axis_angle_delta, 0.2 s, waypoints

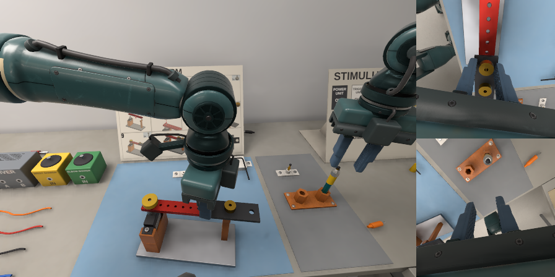R 357 -308 1038, -1 0 -100, -40 -92 0, 33. L 323 -30 990, 0 0 -100, 93 -38 0, 28. Base. Head -6 37. Camera 116 -9 1302, 79 -8 -60, -10 -100 0

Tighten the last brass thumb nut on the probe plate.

right position: 0.0 0.0 0.0
left position: 0.1 0.0 0.0; rotation: -0.27 -0.07 -0.96 0.3
base: 0.0 0.0 0.0
head: -0.1 0.0
